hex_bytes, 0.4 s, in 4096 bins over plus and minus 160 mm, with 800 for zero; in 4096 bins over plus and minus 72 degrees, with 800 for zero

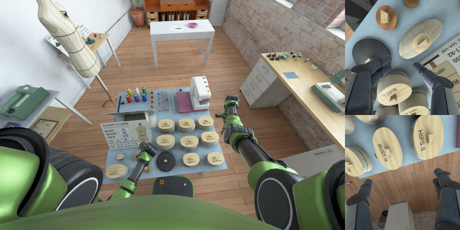R 399 861 446, 0 100 0, 9 0 100, 126, tips 0 -75 146, 12 74 147, -12 74 147. L -194 953 244, 0 100 0, -76 0 65, 45, tips 0 31 146, 12 -30 147, -12 -30 147. Base. Camera 1094, 0 85 53, 100 0 0

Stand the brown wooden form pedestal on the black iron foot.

80080C8078008008000008008008008008008008008008008C079682D801803823A48800800800800800800800800800800800800
